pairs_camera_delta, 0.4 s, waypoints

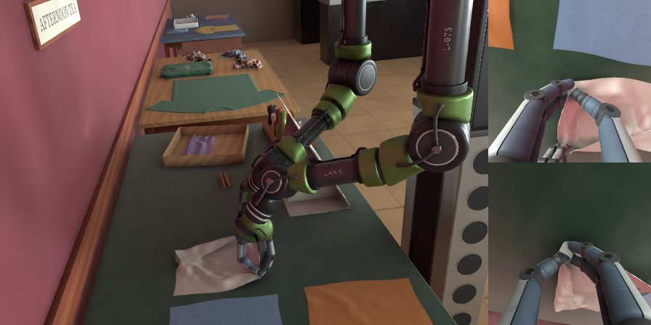R 16 193 1285, -10 93 37, 59 35 -73, 0, tips 0 -6 146, 12 7 147, -12 5 147. L 35 255 1107, 12 89 43, -98 16 -7, 0, tips 0 6 145, 12 -1 147, -12 -3 148. Base. Camera 743, -7 -90 -42

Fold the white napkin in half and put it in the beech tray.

R: position x=-2 y=-17 z=-7 rotation rx=-2.1 ry=+5.2 rz=+2.1 thumb thumb_x=+0 thumb_y=+22 thumb_z=-12 index index_x=+0 index_y=-18 index_z=-8 middle middle_x=+0 middle_y=-17 middle_z=-9 | L: position x=-1 y=-14 z=-6 rotation rx=+0.3 ry=-0.3 rz=+0.5 grip=+1 thumb thumb_x=+0 thumb_y=-20 thumb_z=-11 index index_x=+0 index_y=+17 index_z=-9 middle middle_x=+0 middle_y=+18 middle_z=-10 | base forward=+0 left=+0 turn_left=+0.0
